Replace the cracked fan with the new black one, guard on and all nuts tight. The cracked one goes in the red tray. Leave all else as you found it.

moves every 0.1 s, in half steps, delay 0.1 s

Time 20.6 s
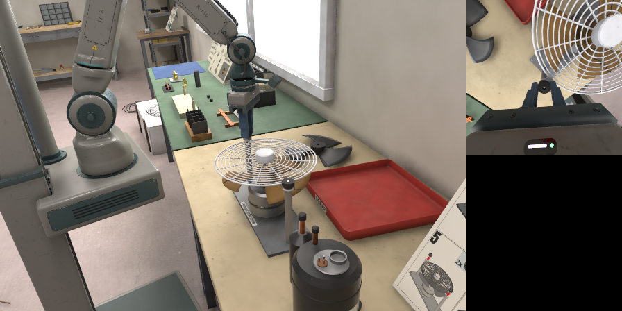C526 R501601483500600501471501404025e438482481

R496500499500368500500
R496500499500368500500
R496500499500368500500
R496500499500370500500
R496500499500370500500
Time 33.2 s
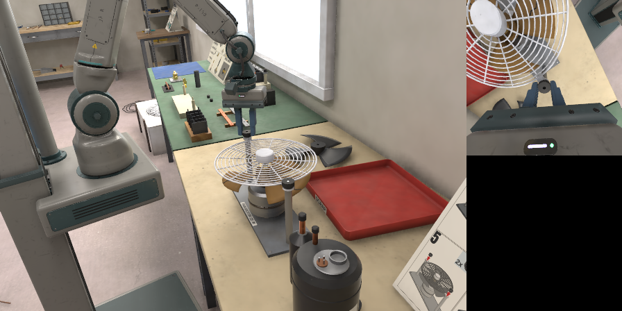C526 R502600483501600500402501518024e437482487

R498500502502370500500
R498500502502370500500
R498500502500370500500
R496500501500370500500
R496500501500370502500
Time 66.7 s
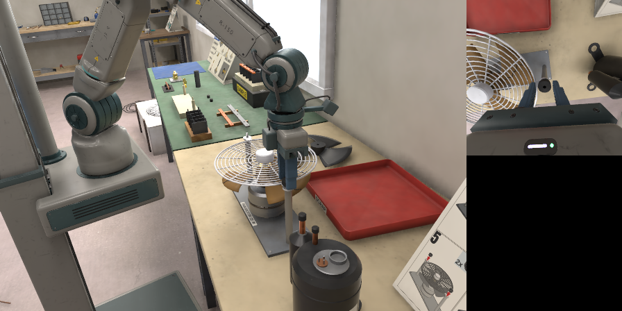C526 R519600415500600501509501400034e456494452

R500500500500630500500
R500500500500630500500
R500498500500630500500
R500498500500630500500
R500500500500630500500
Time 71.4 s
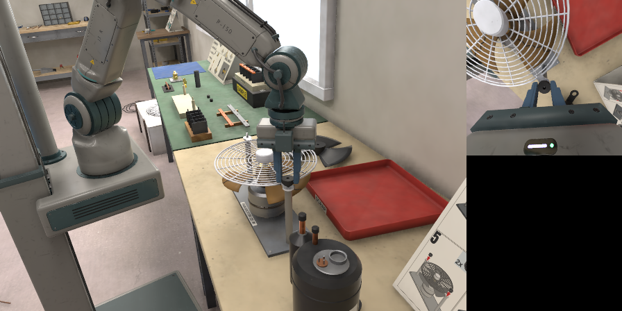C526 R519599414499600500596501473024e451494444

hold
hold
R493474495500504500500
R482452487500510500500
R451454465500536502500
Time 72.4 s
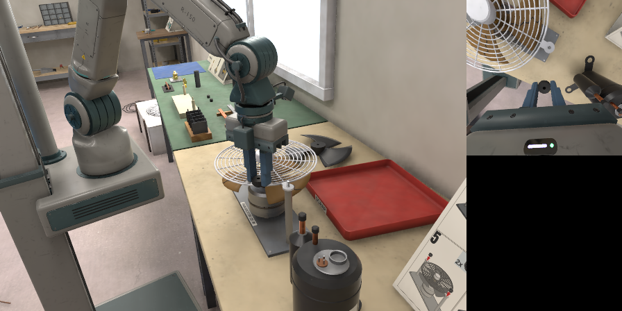C526 R499592401499600501561501421024e441487446

R451580463500600500500
R473600481500600502500
R491610494500598502500
R500610500500590500500
R500606500500564500500
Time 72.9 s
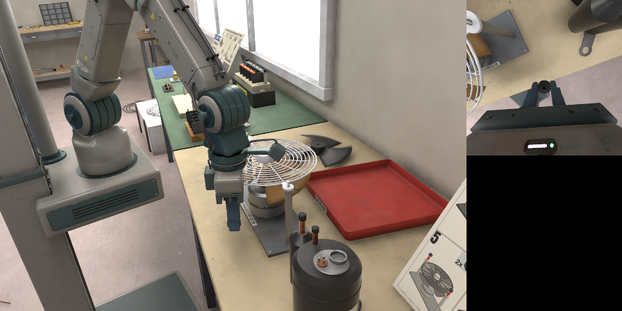C526 R491612395499600501487501401024e449493442

R500602502500536500500
R500588500
R500572500
R500552500
R500538502
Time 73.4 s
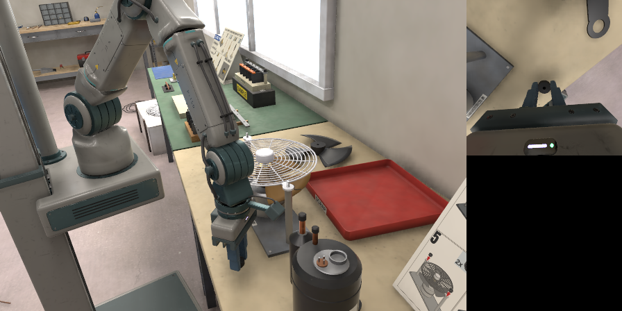C526 R491635395499600501457501410024e461505435

R500520500
hold
hold
R500500500
hold
hold
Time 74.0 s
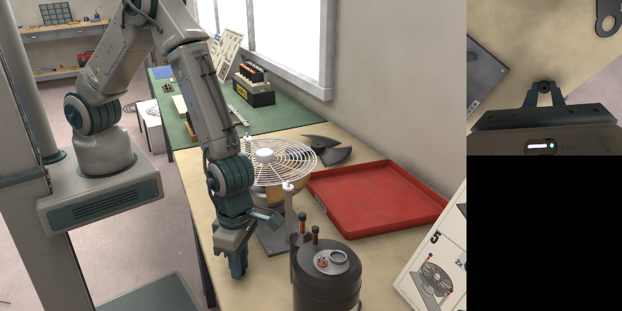C526 R491640395500600501458501409024e462508433

hold
R500500500500500500534
hold
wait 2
R500498500
R500472498
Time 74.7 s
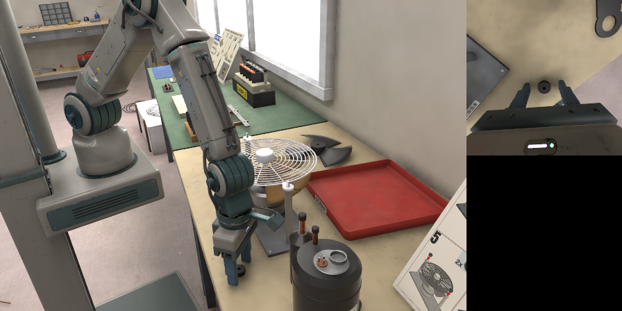C526 R491640395500600501458501409058e462508433

R500440498
R500406500500496500500
R500392502500490500500
R502384500500482500500
R500384500500476500500
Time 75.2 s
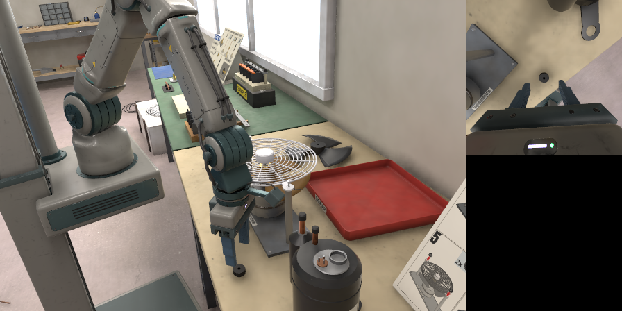C526 R491624395500600501460501408058e456499439

R501384504500472500500
R506386515500470500500
R515402541500470500500
R525428571500470502500
R530460596502470502500
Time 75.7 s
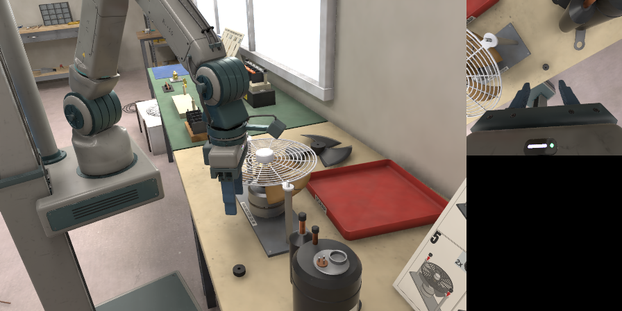C526 R492596398500600501483501402058e442487449

R535484607502470500500
R536498610500472500500
R538502610500472500500
R538502610500472500500
R539500608500472500500
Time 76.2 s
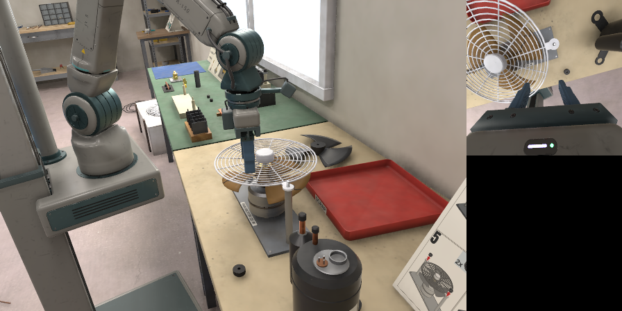C526 R502591426499600501510501401058e438483462

R534498597500476500500
R530500584502484500500
R520506560502492500500
R513514541
R507512521
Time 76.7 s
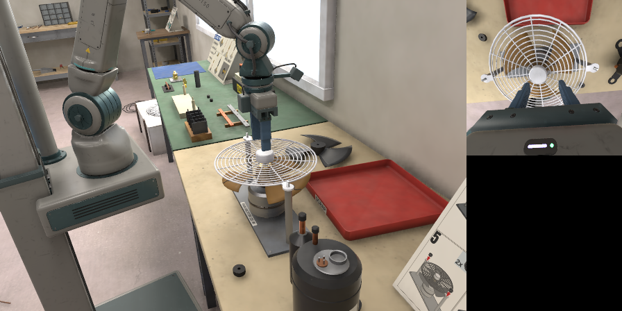C526 R509591447499600501525501403058e440483467

R503506509
hold
hold
hold
R502520500
R504538501
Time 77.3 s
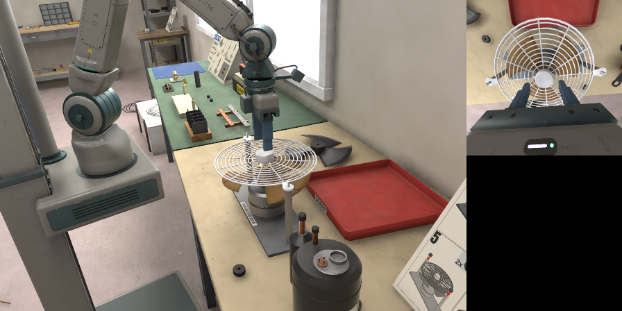C526 R509593449499600501525501403058e442483467

R504546501
R504536501
R500520500
R500508500
hold
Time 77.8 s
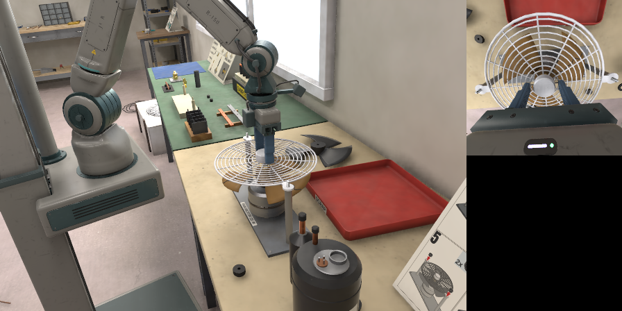C526 R510601449499600501525501403058e446486466

hold
R500500500500500500472
hold
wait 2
R500486500
R500460500
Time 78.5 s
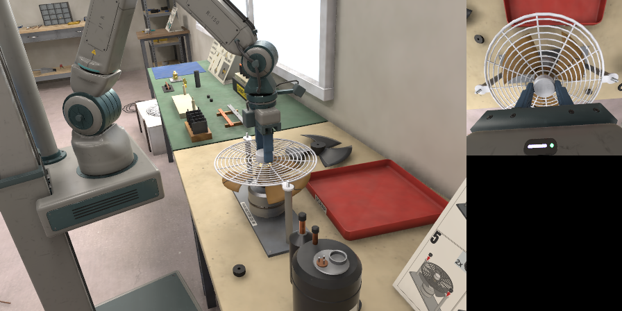C526 R510601449499600501525501403043e446486466

R493442517
R478442549
R464460583500504500500
R454478602500510500500
R450494607500512500500
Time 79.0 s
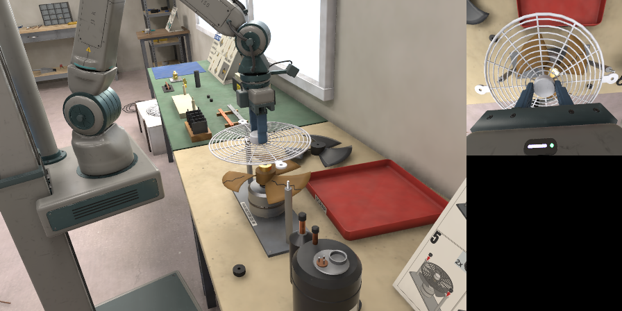C526 R506590457499600501524501403043e436481470

R451500609500514500500
R451500609500514500500
R451498609502514502500
R449498609502514500500
R449498609502514500500
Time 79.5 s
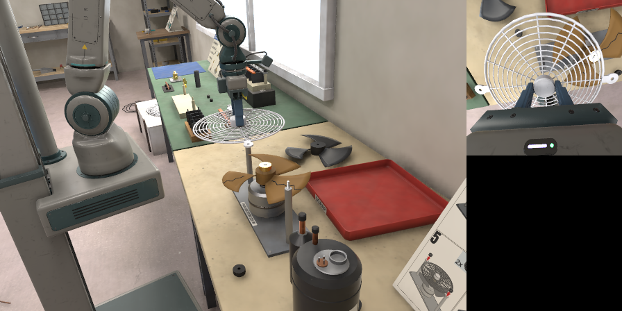C526 R494590485500600501512501401043e425478477

R449498611500514500500
R449500609500514502500
R451506607500514500500
R454518604502514500500
R464546581502512500500
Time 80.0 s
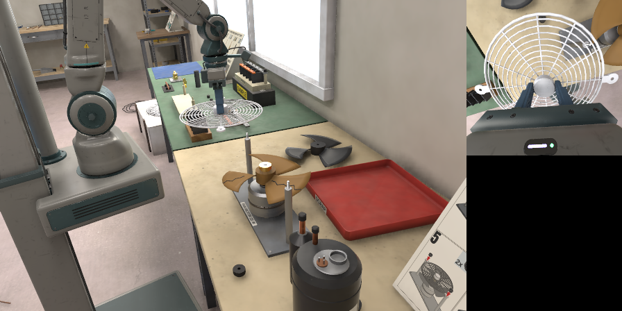C526 R482590512500600500500500400043e420477481

R480584545502512500500
R494612513500510500500
R500620500
R500618500
R500614500
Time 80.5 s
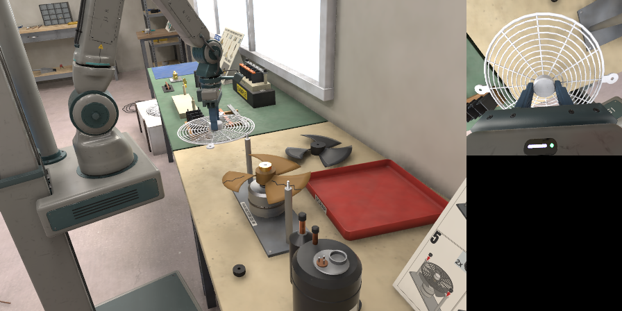C526 R477611523500600501491501400043e435482491

R500604498
R500590498
R500570498
R500550498
R500530498
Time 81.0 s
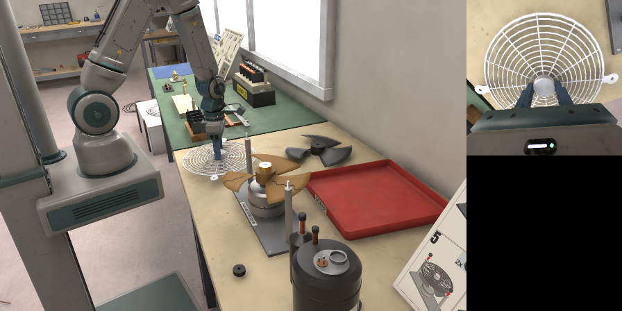C526 R477637523500600501491501400043e455496505

hold
hold
R500502500
hold
R500498500
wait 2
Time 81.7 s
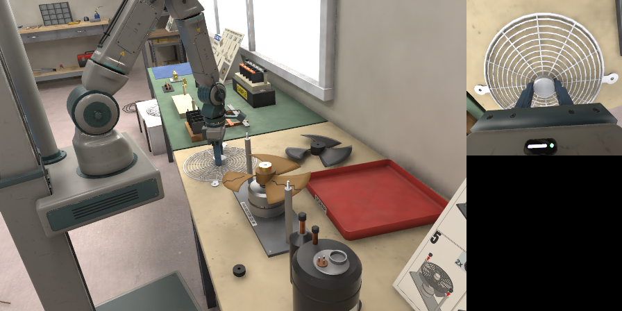C526 R477639523500600501491501400043e456497505

hold
R500500500500500500514
R500500500500500500513
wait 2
R500498498
R500472498
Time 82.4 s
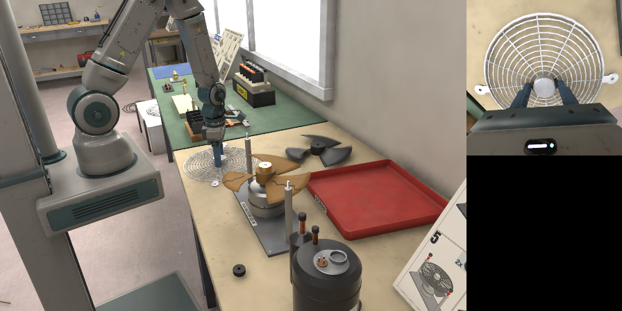C526 R477639523500600501491501400056e456497505

R500436498
R500402500500508500500
R498388502500520500500
R500382502500546502500
R500380498500570502500
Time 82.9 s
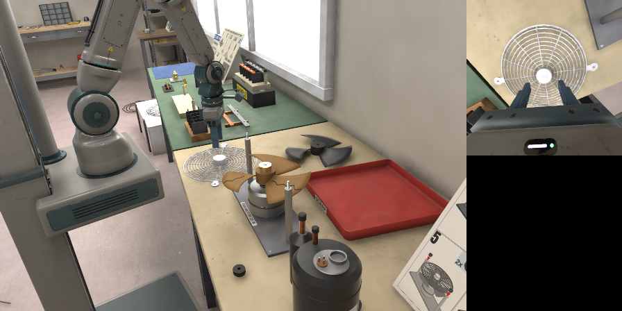C526 R477619523500600501482501402056e444487497

R506382489500586500500
R511388473500592500500
R525412445500596500500
R538440417500596502500
R548472398500596502500
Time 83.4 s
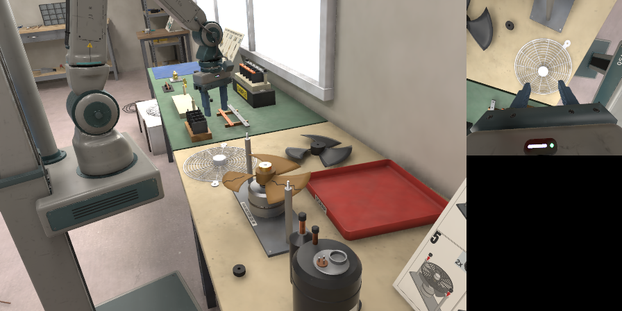C526 R482592513501600501415501447056e421477484

R551490391500596500500
R549502389500596500500
R549502389500594500500
R549502389498594500500
R551500389498594500500
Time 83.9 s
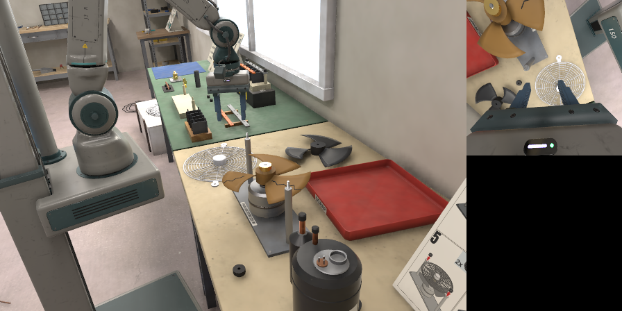C526 R494591488501600501402501519056e424477481

R551500391498594500500
R551498391500594500500
R547500390500592500500
R545502392498588500500
R537520411498570500500e557522487
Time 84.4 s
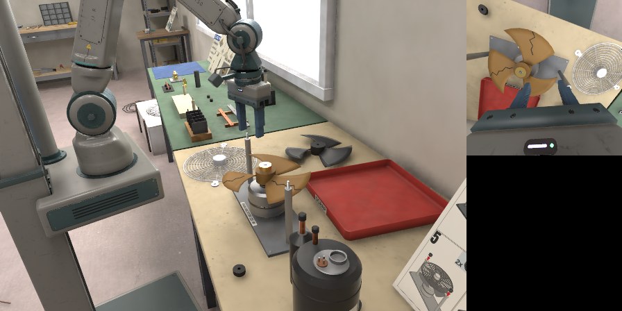C526 R506591460501600500446500584056e435481479

R529540434498548500500
R518550463500528500500
R509546483500514500500
R502528498
R498512502498500498500
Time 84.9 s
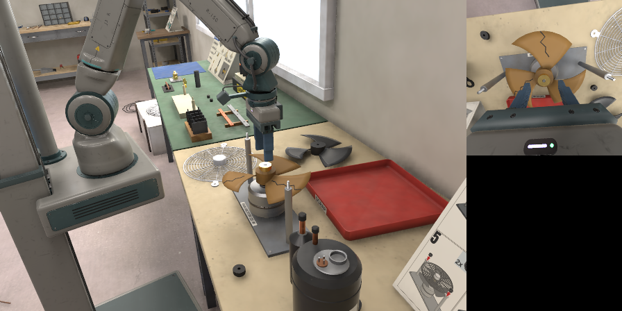C526 R511600447500600500476500597056e448486477

hold
hold
hold
R502518498500500500490
R502534498
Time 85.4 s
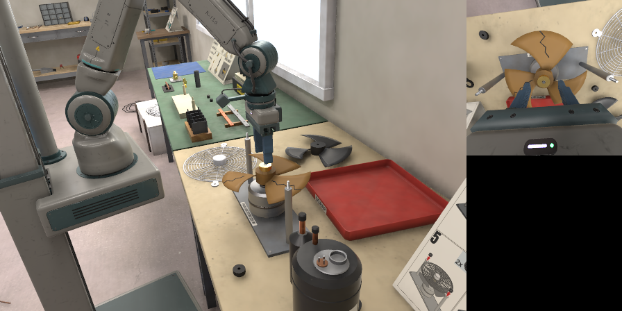C526 R511601448501600499476501597056e449486477

R502540498
R502532500
R500518500
hold
hold
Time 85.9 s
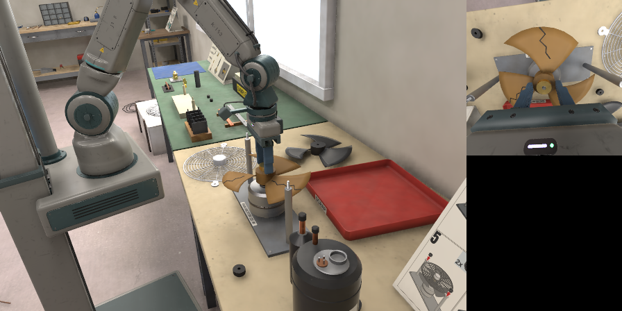C526 R511609447501600499476501597046e454489477

hold
R500498500500500500472
hold
R500500500
hold
R500500500500476500500
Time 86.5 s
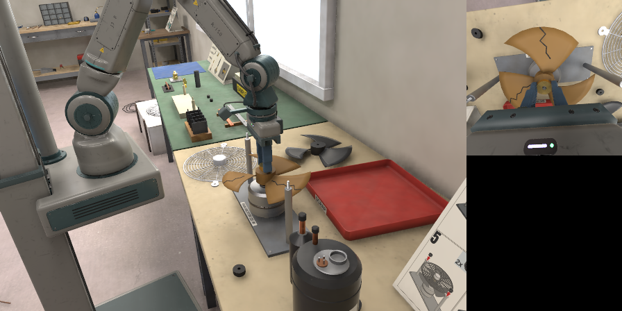C526 R511609447501600499476501597029e454489477

R500500500500432500500
R500500500500396500500
R500500502500382500500
R500500502500382500500
R500500502500382500500
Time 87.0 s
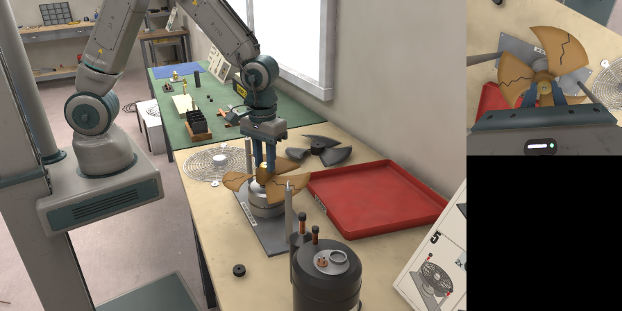C526 R512609448501600500419501559029e452488471

R500500502500380500500
R500500502500380500500e492498464
R500500502500380500500
R498500502500382500500
R498500502500382500500
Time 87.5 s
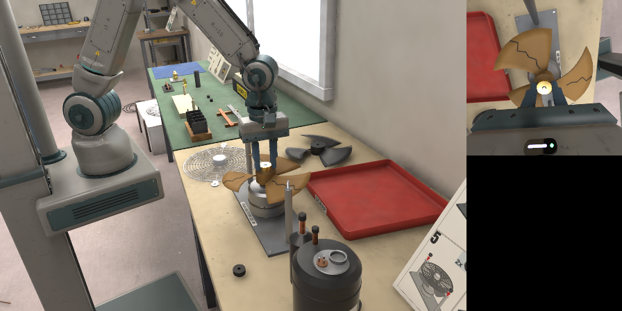C526 R511608449501600500404501471029e451488465

R498500502500382502500
R498500502500380502500
R498500502500380502500
R498500502500380502500
R496500499500382502500
